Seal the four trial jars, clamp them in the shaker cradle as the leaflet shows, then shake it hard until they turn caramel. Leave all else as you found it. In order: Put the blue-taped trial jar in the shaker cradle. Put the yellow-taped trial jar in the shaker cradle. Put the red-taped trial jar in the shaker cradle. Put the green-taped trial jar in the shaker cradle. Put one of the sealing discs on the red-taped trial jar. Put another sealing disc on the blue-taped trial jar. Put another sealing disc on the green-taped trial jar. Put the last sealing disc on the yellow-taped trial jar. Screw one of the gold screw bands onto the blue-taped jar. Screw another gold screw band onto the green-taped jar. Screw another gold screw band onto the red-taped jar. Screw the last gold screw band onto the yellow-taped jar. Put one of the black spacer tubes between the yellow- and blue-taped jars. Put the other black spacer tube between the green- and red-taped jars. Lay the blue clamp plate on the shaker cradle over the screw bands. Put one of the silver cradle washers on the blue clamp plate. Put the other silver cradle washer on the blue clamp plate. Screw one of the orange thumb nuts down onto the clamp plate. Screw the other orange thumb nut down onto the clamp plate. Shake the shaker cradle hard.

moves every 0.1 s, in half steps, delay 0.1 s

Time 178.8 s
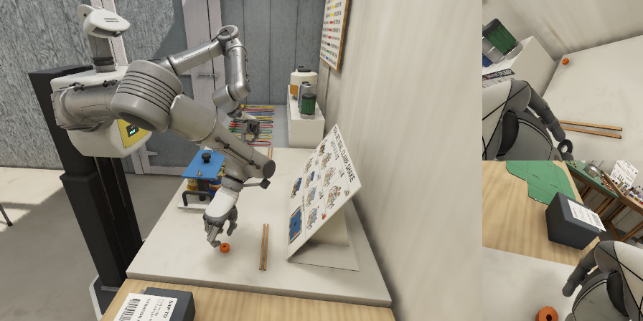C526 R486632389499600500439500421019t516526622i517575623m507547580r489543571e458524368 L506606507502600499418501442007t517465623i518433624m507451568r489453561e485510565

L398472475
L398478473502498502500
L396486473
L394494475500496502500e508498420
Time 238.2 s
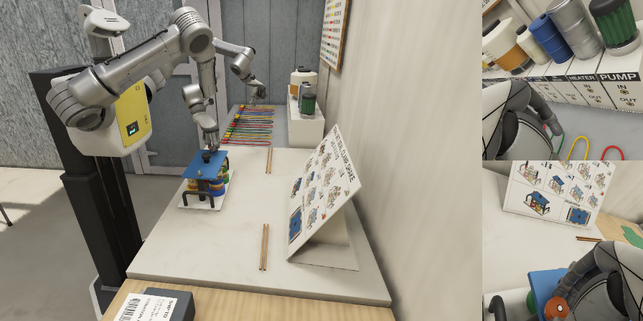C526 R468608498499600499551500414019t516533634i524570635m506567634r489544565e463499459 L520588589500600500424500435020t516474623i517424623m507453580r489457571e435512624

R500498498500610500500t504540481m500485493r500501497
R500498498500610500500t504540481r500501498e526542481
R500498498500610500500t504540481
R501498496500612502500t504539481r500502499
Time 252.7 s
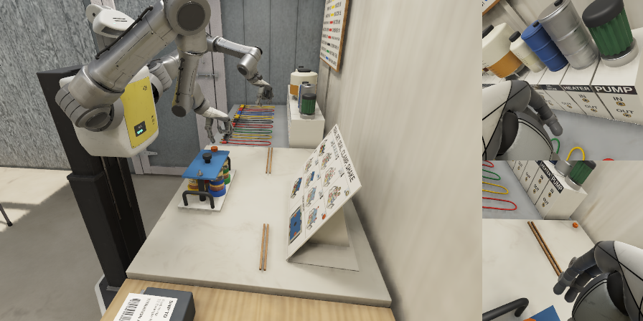C526 R478599497501600499590499543040t514523634i526579635m507579635r489544571e469485425 L530589588500600500424500435020t516474623i517424623m507453580r489457571e444512623

R482492500
hold
hold
hold
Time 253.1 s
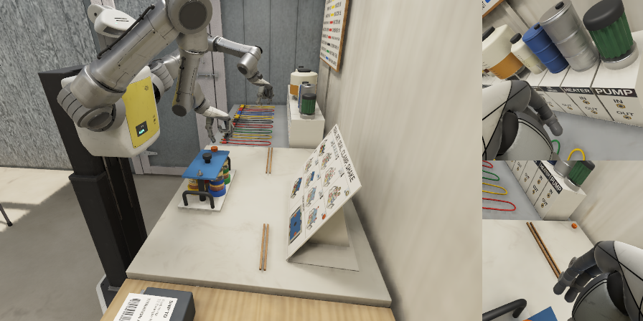C526 R477598497502600499590499543040t514523634i526579635m507579635r489544571e469484426 L529587588501600500424500435020t516474623i517424623m507453580r489457571e444512624

hold
hold
hold
hold
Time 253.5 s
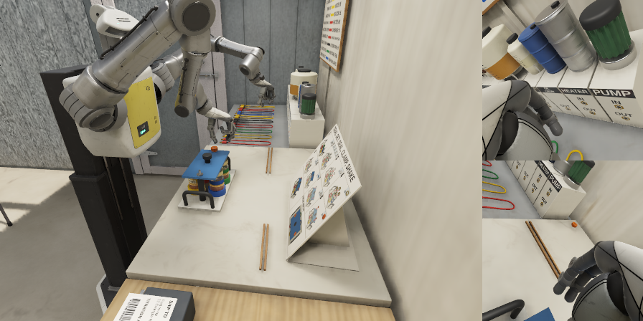C526 R479599497501600499590499543040t514523634i526579635m507579635r489544571e469484425 L531589588500600500424500435020t516474623i517424623m507453580r489457571e444512623

hold
Li500499502m500500501
Lt498506506i500491508m499499512
Lt496519511i503477512m498485536
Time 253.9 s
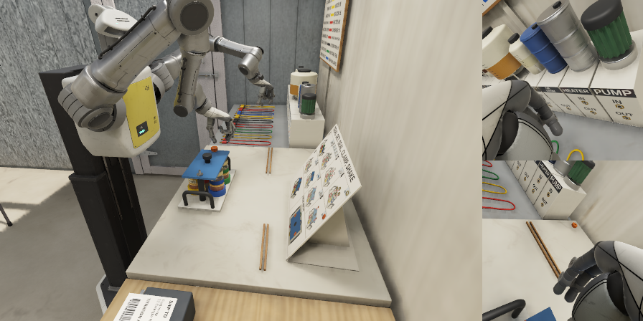C526 R478598497502600499590499543040t514523634i526579635m507579635r489544571e469485425 L530588588500600500424500435020t516474623i517424624m507453580r489457571e444512623

Lt494530510i504469509m499461550
Lt495527505i506475503m501438540
Lt497517500i506488499m502454519
Lt499508498i505496499m501472502
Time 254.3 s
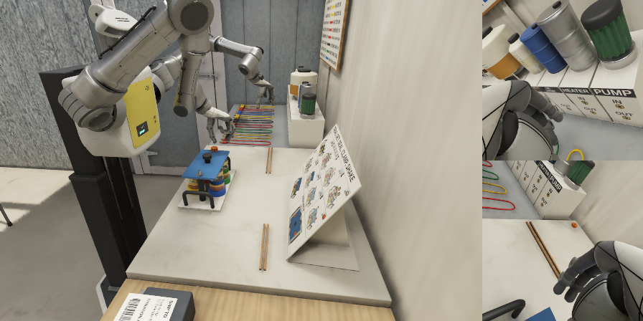C526 R478598497502600499590499543040t514523634i526579635m507579635r489544571e469484425 L530588588500600500424500435082t510502635i521391636m505417632r489457571e444512623

Lm500489500
hold
Lt500501500
L499498492t501495501i500504501m500503500
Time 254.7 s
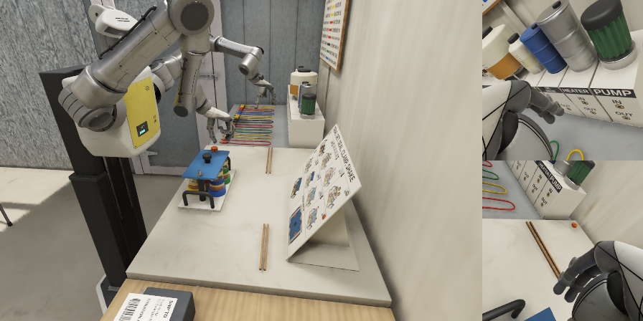C526 R478598497502600499590499543040t514523634i526579635m507579635r489544571e469484425 L530588588500600500424500435104t509510633i526387635m506388635r489457571e444512623

L511502472500502500500t501491501i500507501m500507500
L526506448500504500500t502488501i500510501m500510500
L538512422500504500500t502489500i500510500m500511500
L546516407502506498500t502490500i500510500m500511500
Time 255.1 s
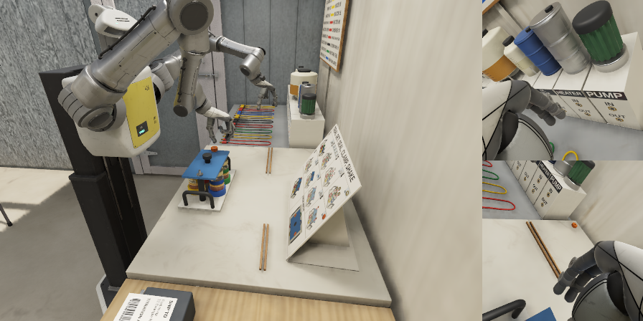C526 R478598497502600499590499543040t514523634i526579635m507579635r489544571e469484425 L533589583500600500423500436091t510501634i526395636m506394636r489457571e450512621

L552520404502506498500t502490500i500509500m500511500
L557520410500506498500t502490500i500510500m500511500e588500430
L566522421500506498500t502489500i500510500m500511500
L576524434500506498500t501497500i500510500m500505500
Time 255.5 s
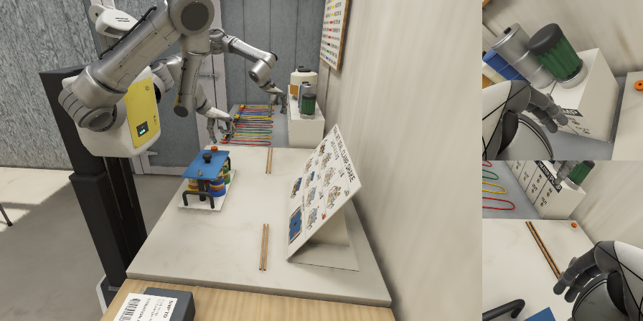C526 R478598497502600499590499543040t514523634i526579635m507579635r489544571e469484426 L543593566500600500421500438068t512490634i526406636m506406636r489457571e468511608

L586530448500506498500t500498500i500504500m500505500
L594532466500506498500t500502500m500501500
L598534477500506498500t500496499i500502499m500503499r500500499
L599534485500506498500t500499500m500502500r499500500
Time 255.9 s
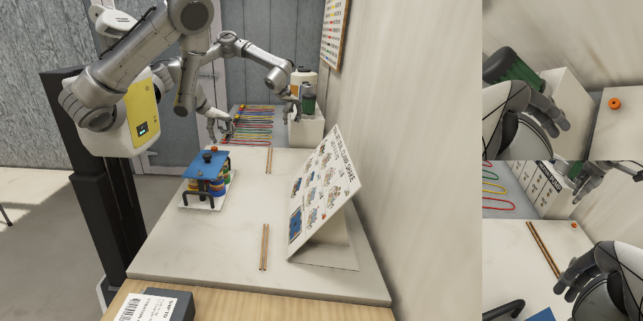C526 R478598497502600499590499543040t514523634i526579635m507579635r489544571e469484426 L562600553500600500418500442053t513484634i526415636m506415636r489457571e483516594

L599534487i500501500m500501500r500500501
L599536487499504496500t500494500i500504500m500504500r500500499
L595544490499504496500t500499500i500500501m500501500r501500500
L582552497499504496500t500495500i500502500m500503500r500500499
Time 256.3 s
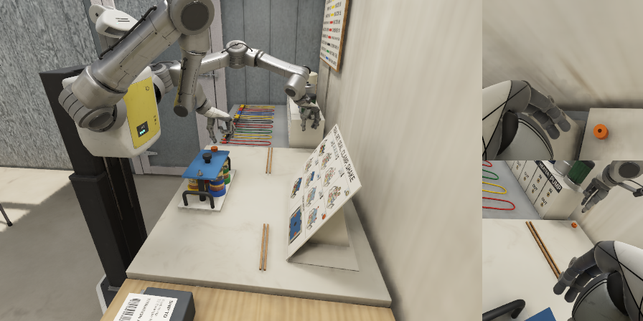C526 R478598497502600499590499543040t514523634i526579635m507579635r489544571e469484426 L581607550499600500417499444050t513483634i526417635m506417635r489457571e494527581

L561552504t500502500i500498500m500499500r500500501
L538542509
L517522506
hold
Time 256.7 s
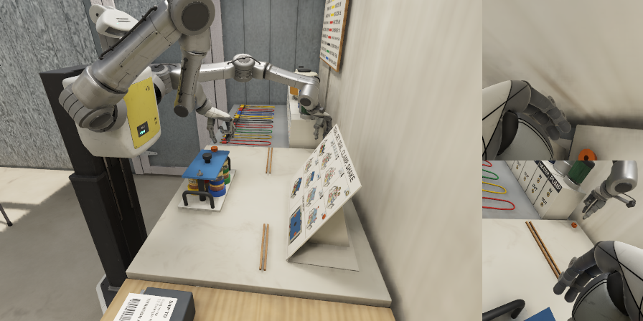C526 R478598497502600499590499543040t514523634i526579635m507579635r489544571e469484426 L598619549499600500416499446046t514480634i526418636m506418635r489457571e500540571

L498496500
hold
L498502500
L499522504
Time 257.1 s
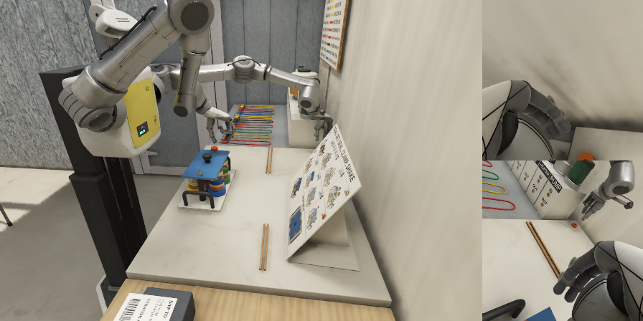C526 R478598497502600499590499543040t514523634i526579635m507579635r489544571e469484426 L598620550500600500416500446048t513481634i526417636m506418635r489457571e500541570

L499542506
L499552508
L499548506502500498500
L498526502
